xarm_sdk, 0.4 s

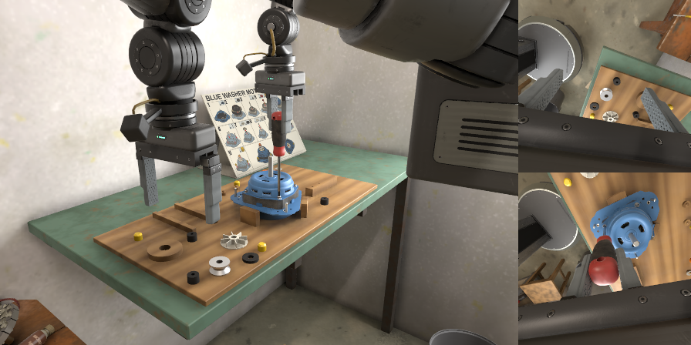R 464 -96 250, -1 -2 -100, 96 -28 0, 31. L 420 271 205, 0 0 -100, 100 1 0, 110. Base. Camera 39 647 430, 51 -80 -32, -84 -54 -1
right.set_servo_cartesian([463.7, -96.2, 249.8, -180.0, 1.2, 73.8])
right.set_gripper_position(240)
left.set_servo_cartesian([420.0, 271.2, 204.8, 180.0, 0.1, 90.3])
left.set_gripper_position(850)
base.move(0.0, 0.0, 0.0)

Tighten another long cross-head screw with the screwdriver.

right.set_servo_cartesian([465.1, -96.6, 247.6, -180.0, 0.9, 15.1])
right.set_gripper_position(3)
left.set_servo_cartesian([420.3, 271.0, 204.7, 180.0, 0.1, 90.3])
